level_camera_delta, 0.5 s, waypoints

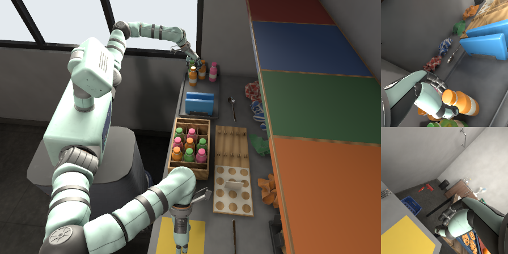R -16 703 125, -1 99 -14, -8 -14 -99, 11, tips 13 27 105, 18 51 105, 3 52 105. L 22 738 1051, 0 100 0, -95 0 32, 43, tips 13 -12 105, 17 -67 106, 3 -67 105. Base. Camera 1645, 1 77 63, 100 -1 0

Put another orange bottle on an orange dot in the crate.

R500500500500500500499t500500500i500500499 L500503499500500500499t500500500i500500500m500499500 B500500500
